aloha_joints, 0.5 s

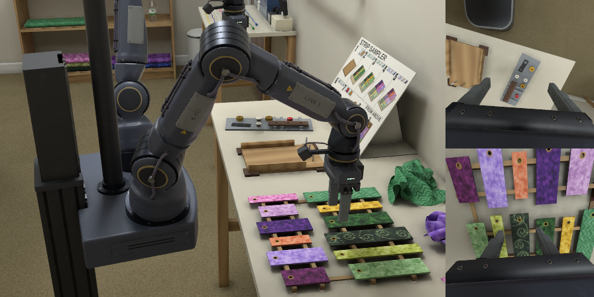R joints 25 21 11 98 -28 59 8, 436 -364 949, -1 0 -100, 15 99 0, 60. L joints -11 8 -18 84 -17 85 -6, 420 339 1127, 0 0 -100, 0 100 0, 110. Torso joints 507. Base. Camera -131 -1337 1629, 26 86 -43, 95 -30 -1
[-0.185, 0.148, -0.311, 1.468, -0.303, 1.492, -0.104, 1.00, 0.441, 0.371, 0.189, 1.716, -0.483, 1.025, 0.134, 0.55, 0.507, 0.000, 0.000, 0.000]

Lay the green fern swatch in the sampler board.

[-0.185, 0.148, -0.311, 1.469, -0.303, 1.492, -0.103, 1.00, 0.451, 0.483, 0.154, 1.716, -0.518, 0.900, 0.169, 0.55, 0.507, 0.000, 0.000, 0.000]
